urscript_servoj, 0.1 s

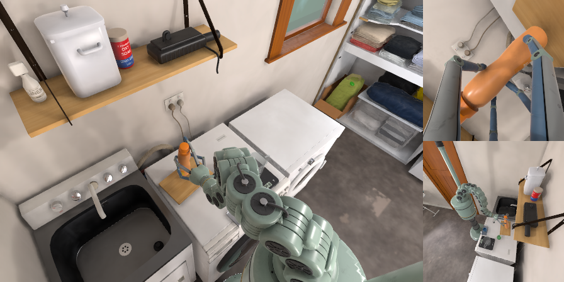R joints -21 31 26 25 -26 -29 -93, 673 -57 1099, 96 -8 -27, 8 100 1, 59, tips 0 -37 191, 103 -33 189, 21 28 191, -21 28 190, -103 -33 189. Torso joints 484. Camera 76 288 2060, 48 -42 -77, -64 -77 3
servoj([-0.3640, 0.5462, 0.4527, 0.4404, -0.4584, -0.5114, -1.6204])
rq_move(173)
set_thumb([0.000, -0.037, 0.191])
set_index([0.103, -0.033, 0.189])
set_middle([0.021, 0.028, 0.191])
set_ring([-0.021, 0.028, 0.190])
set_little([-0.103, -0.033, 0.189])
set_torso([0.484])

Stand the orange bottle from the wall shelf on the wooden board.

servoj([-0.3719, 0.5480, 0.4513, 0.4401, -0.4404, -0.5131, -1.6145])
rq_move(194)
set_thumb([0.000, -0.001, 0.178])
set_index([0.104, -0.034, 0.188])
set_middle([0.012, -0.002, 0.181])
set_ring([-0.011, 0.008, 0.184])
set_little([-0.102, -0.034, 0.189])
